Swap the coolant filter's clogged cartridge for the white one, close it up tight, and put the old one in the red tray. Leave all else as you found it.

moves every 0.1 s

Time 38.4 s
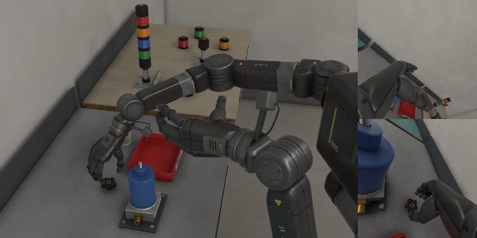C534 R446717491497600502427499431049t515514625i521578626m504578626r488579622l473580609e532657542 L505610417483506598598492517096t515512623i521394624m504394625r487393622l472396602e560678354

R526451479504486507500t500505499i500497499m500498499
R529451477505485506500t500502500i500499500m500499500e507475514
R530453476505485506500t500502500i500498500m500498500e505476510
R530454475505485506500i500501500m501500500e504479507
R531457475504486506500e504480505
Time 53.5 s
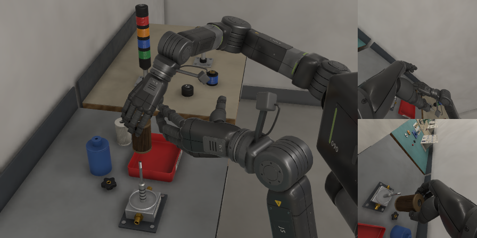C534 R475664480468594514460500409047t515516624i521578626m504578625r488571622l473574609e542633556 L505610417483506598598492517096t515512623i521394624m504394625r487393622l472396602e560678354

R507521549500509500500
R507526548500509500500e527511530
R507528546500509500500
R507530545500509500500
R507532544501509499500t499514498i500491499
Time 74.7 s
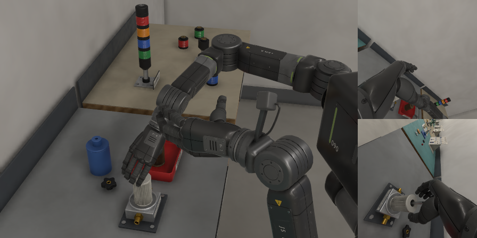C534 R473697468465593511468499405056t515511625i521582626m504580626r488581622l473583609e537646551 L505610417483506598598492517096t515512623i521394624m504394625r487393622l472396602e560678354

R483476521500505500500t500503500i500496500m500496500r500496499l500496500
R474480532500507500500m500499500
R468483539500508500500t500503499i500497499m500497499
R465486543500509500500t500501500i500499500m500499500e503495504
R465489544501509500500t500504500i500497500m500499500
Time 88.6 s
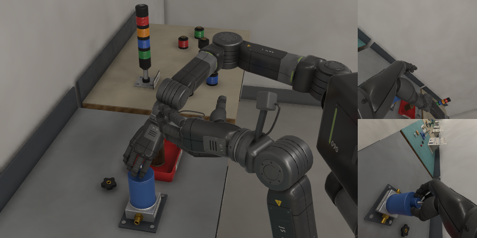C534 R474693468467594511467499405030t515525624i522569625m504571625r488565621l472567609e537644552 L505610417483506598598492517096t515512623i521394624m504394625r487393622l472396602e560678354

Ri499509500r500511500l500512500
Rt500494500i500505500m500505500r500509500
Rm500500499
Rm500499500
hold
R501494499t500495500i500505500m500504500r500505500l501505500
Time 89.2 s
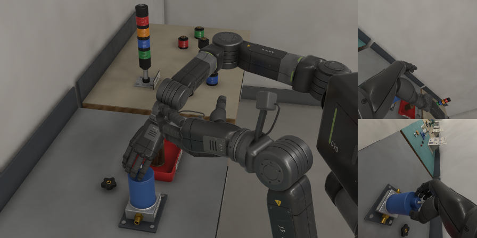C534 R474693468467594511467499405045t515517624i521577625m504577625r488577621l472579609e537644552 L505610417483506598598492517096t515512623i521394624m504394625r487393622l472396602e560678354

R501487499t500493500i500506500m500506500r500507500l501507500
R500477500499501500500
R497471503498504498500l500502500
R491473508497507496500
R483485514497509495500
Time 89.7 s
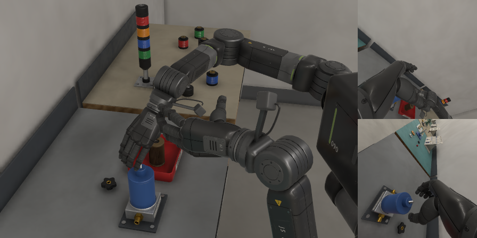C534 R472683469470595510463498407058t515510624i521583625m504583625r488584621l473586609e537641552 L506610417483506598598492517096t515512623i521394624m504394625r487393622l472396602e560678354

R474500521497510494500
R467515527496512493500
R465527529495514492500
R464535530494516492500e495515493
R467538527495516492500
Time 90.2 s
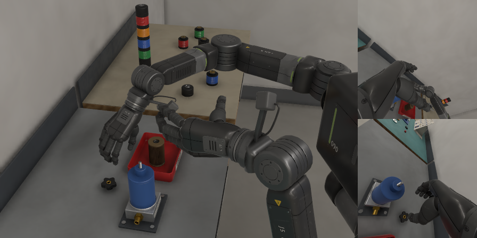C534 R458689480483598508446497416058t515510624i521583625m504583625r488584621l472586609e535646549 L505610417483506598598492517096t515512623i521394624m504394625r487393622l472396602e560678354

R469540526495515492500
R473540522495514493500
R478536518496513494500
R485528512497510496500
R492520507498507497500
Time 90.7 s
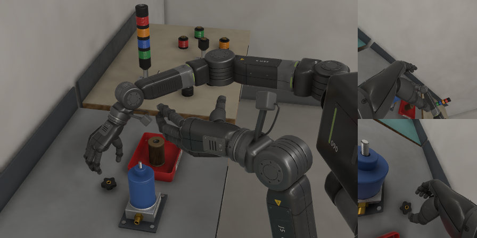C534 R445709492498600502427500432058t515510624i521583625m504583625r488584621l472586609e532655542 L505610417483506598598492517096t515512623i521394624m504394625r487393622l472396602e560678354

R497511503
R499505501499502500500
R500501500
hold
hold
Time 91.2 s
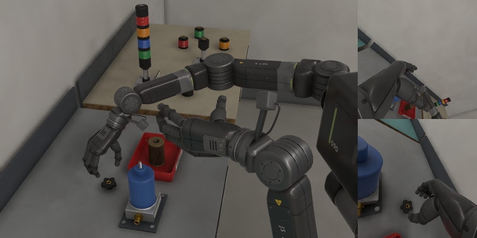C534 R443714493499600500423499436058t515510624i521583625m504583625r488584621l472586609e531657541 L505610417483506598598492517096t515512623i521394624m504394625r487393622l472396602e560678354

R502505499
R502511499
R502520499
R501524500e498509494
R501524500
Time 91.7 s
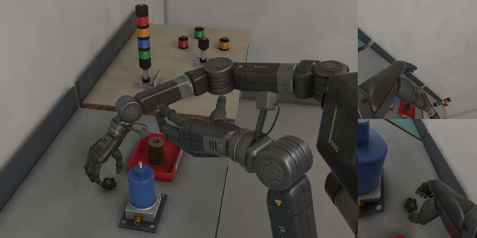C534 R443721493500600500423500436058t515510624i521583625m504583625r488584621l472586609e531660540 L505610417483506598598492517096t515512623i521394624m504394625r487393622l472396602e560678354

R501519500t500504500i500497500m500497500r500497500l500498500
R501514500t500506500i500495500m500495500r500495500l500496500
R501510500m500495500r500495500l500496500
R501506500t500504500i500495500m500495500r500495500l500496500
Rt500504500i500495500m500495500r500495500l500496500
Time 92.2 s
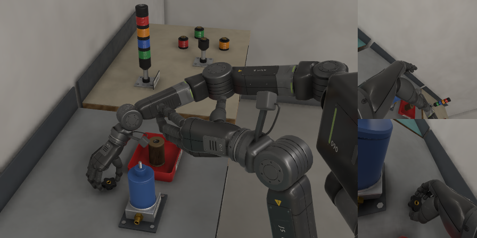C534 R443729493499600500423499436046t515516624i521577626m504577625r488577621l473581609e531664538 L505610417483506598598492517096t515512623i521394624m504394625r487393622l472396602e560678354

Rt500504500i500495500m500495500r500496500l500496500
Rt500504500i500495500m500495500r500495500l500496500
Rt501500500i500499500m500499500r500495500l500496500
Rt501505499i500498499r500495500l500494500
Rt501510498i499496499m500499499l500495500
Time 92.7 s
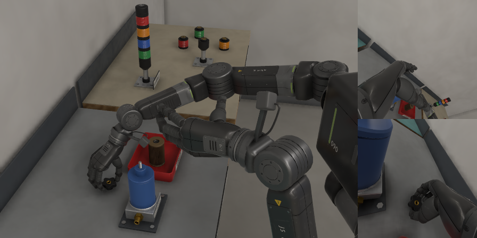C534 R443729493499600500423499436042t515518624i521574625m504574625r488570621l472573609e531664538 L505610417483506598598492517096t515512623i521394624m504394625r487393622l472396602e560678354

Rt500513498i499494499m500498499
Rt500511498m500497499
R502493499500498500500i500492499m500495499r500499500l500498500
R502485499500496500500
R504472497500492500500
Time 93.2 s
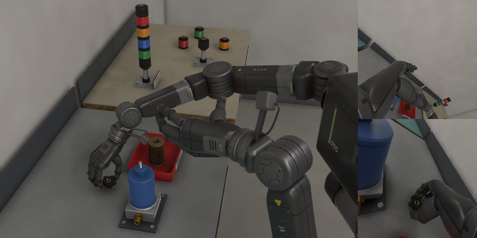C534 R443726493499600500426500433040t515519624i521574625m504574625r488568621l472570609e531663538 L505610417483506598598492517096t515512623i521394624m504394625r487393622l472396602e560678354

R508460493500488500500
R513451489500485500500
R517448486500484500500
R520448485500483499500e500477504
R522448482500482499500e499476501
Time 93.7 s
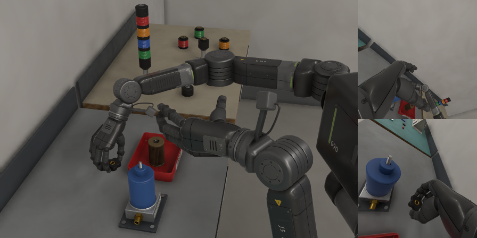C534 R451702487500600500446500416040t515519624i521574625m504574625r488568621l472570609e531654542 L505610417483506598598492517096t515512623i521394624m504394625r487393622l472396602e560678354

R524449480500482500500
R526452479500483500500
R527454478500483499500
R529455477500482499500
R529461476500483499500
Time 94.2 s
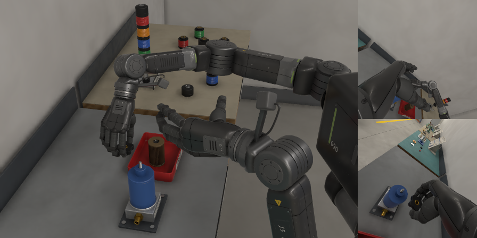C534 R463679476500600500474500404040t515519624i521574625m504574625r488568621l472570609e531645541 L505610417483506598598492517096t515512623i521394624m504394625r487393622l472396602e560678354

R528470477500486500500e499486495
R525484480500489499500
R520498485500491500500
R514510490500493499500
R507513495500494500500
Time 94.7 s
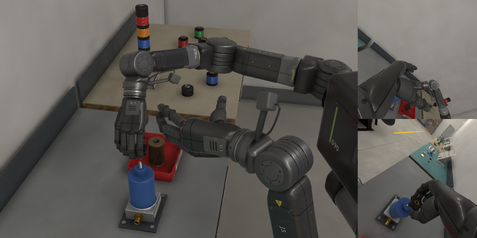C534 R473676468500600500491500400040t515519624i521574625m504574625r488568621l472570609e531642540 L505610417483506598598492517096t515512623i521394624m504394625r487393622l472396602e561678354

R503510498500496500500
hold
R501501500
hold
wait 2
R501500500
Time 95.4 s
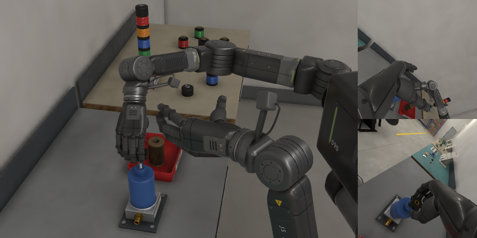C534 R473679468500600500493500400040t515519624i521574625m504574625r488568621l472570609e530644539 L505610417483506598598492517096t515512623i521394624m504394625r487393622l472396602e560678354

R500503500
R500505500
R501505500
R502505500
R502505500
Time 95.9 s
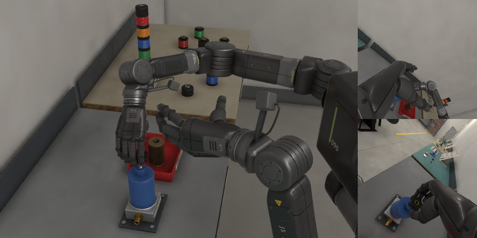C534 R473681468500600500493500400040t515519624i521574625m504574625r488568621l472570609e530645540 L505610417483506598598492517096t515512623i521394624m504394625r487393622l472396602e561678354

R501505500
R501505500
R501505500
R501504500
R501504500
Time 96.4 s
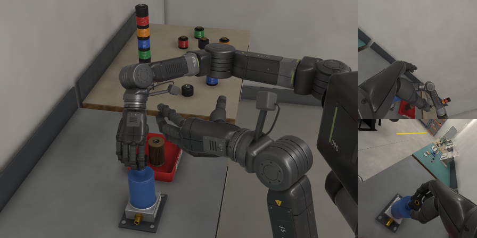C534 R473684468500600500493500400040t515519624i521574625m504574625r488568621l472570609e530647540 L505610417483506598598492517096t515512623i521394624m504394625r487393622l472396602e561678354

R501503500
hold
hold
R501499500
hold
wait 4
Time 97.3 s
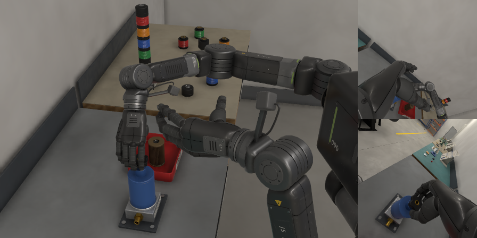C534 R473685468500600500493500400040t515518624i521573625m504573625r488568621l472570609e530647540 L505610417483506598598492517096t515512623i521394624m504394625r487393622l472396602e561678354

R502499500500519500500
R502499500500539500500
R502499500500548500500t500508499i499496499m501498499
R501499500500548500500t501509499i499495499m501497499
R501499500500547500500t501505500i500497500m500498500
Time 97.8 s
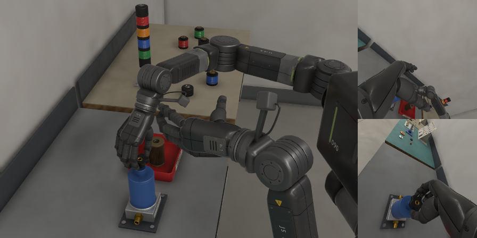C534 R473685468501600500440500420040t513519624i521574625m504575625r488568621l472570609e535644548 L506610417483506598598492517096t515512623i521394624m504394625r487393622l472396602e561678354

R501499500500547500500t501500500i500499500m499499500e498492496
R500499500500544501500t501498500i501500500m499500500r500501500l500501500
R500499500501528501500t500498500i500501500m500501500r500502500l500502500
R501499500501512500500t500497500r500503500l500503500
Rt500497500i499502500m500502500r500503500l500504500
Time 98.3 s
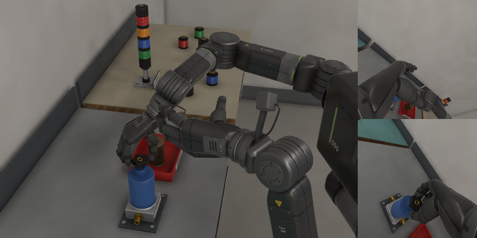C534 R472685467500600500406500465044t514517624i522576626m504576625r488570621l472571609e534641546 L505610417483506598598492517096t515512623i521394624m504394625r487393622l472396602e560678354

R501498501500500500500t501493500i499508500m500506500r500511500l500511500
Rt501495500i499509500m500506500r500512500l501510500
R499498498i500506500
R493499488500496500500i500501500l500505500
R487500479500492500500i500499500
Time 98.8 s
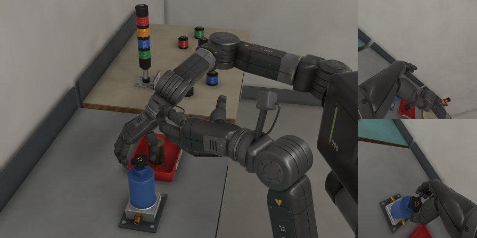C534 R472685467500600500406500465057t514511624i521584626m504582625r488582621l473582610e533641544 L505610417483506598598492517096t515512623i521394624m504394625r487393622l472396602e560678354

R486500479500491500500
R486499483500491501500t502505501
R484500490500491501500t500510501i500499500
R482500497500491501500t497512501
R483500506500491500500t493514500
